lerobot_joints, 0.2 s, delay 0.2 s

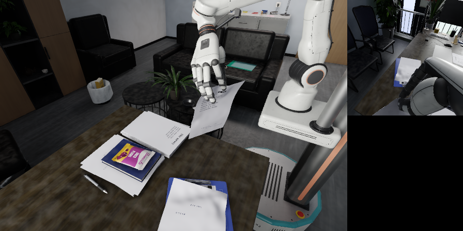R joints -33 10 97 -110 -97 145, 343 376 1083, -42 -11 -90, -11 99 -7, 40, tips 20 56 176, 24 73 178, 6 162 176, -18 147 170, -35 131 149. Torso joints 470. Camera 173 1021 1416, 42 -68 -60, -86 -51 -1
{"j1.pos": -32.7, "j2.pos": 9.8, "j3.pos": 97.1, "j4.pos": -109.9, "j5.pos": -96.6, "j6.pos": 145.1, "grip.pos": 29, "thumb_x.pos": 19.9, "thumb_y.pos": 56.3, "thumb_z.pos": 175.9, "index_x.pos": 23.8, "index_y.pos": 73.2, "index_z.pos": 178.4, "middle_x.pos": 5.6, "middle_y.pos": 161.9, "middle_z.pos": 176.4, "ring_x.pos": -17.9, "ring_y.pos": 146.8, "ring_z.pos": 170.0, "little_x.pos": -35.3, "little_y.pos": 131.5, "little_z.pos": 149.2, "t1.pos": 469.7}

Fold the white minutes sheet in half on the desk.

{"j1.pos": -32.7, "j2.pos": 9.8, "j3.pos": 97.1, "j4.pos": -109.9, "j5.pos": -96.6, "j6.pos": 145.1, "grip.pos": 18, "thumb_x.pos": 25.2, "thumb_y.pos": 91.3, "thumb_z.pos": 160.5, "index_x.pos": 30.6, "index_y.pos": 36.6, "index_z.pos": 160.2, "middle_x.pos": 5.8, "middle_y.pos": 161.2, "middle_z.pos": 176.2, "ring_x.pos": -18.9, "ring_y.pos": 154.1, "ring_z.pos": 170.0, "little_x.pos": -36.9, "little_y.pos": 139.1, "little_z.pos": 148.1, "t1.pos": 469.7}
